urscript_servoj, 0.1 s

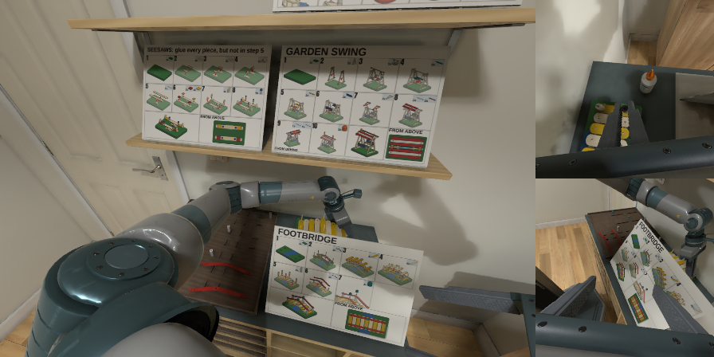R joints 53 44 -40 142 -87 78 -3, 393 -61 344, -1 71 -71, 100 1 0, 113. L joints 55 37 -64 92 -119 64 3, 719 155 106, 35 -35 -87, -70 -71 0, 12. Torso joints 821. Base. Head 42 36. Camera 121 58 742, 60 54 -59, 67 -74 0
servoj([0.9314, 0.7728, -0.7062, 2.4868, -1.5173, 1.3643, -0.0500]) # right
rq_move(31) # right
servoj([0.9645, 0.6433, -1.1089, 1.6011, -2.0725, 1.1230, 0.0501]) # left
rq_move(231) # left
set_torso([0.821])
set_base([0.000, 0.000, 0.0000])
set_head([0.7320, 0.6290])

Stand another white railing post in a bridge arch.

servoj([0.9520, 0.6370, -1.1129, 1.5828, -2.0802, 1.1045, 0.0396]) # left
rq_move(235) # left
set_base([0.000, 0.000, -0.0004])
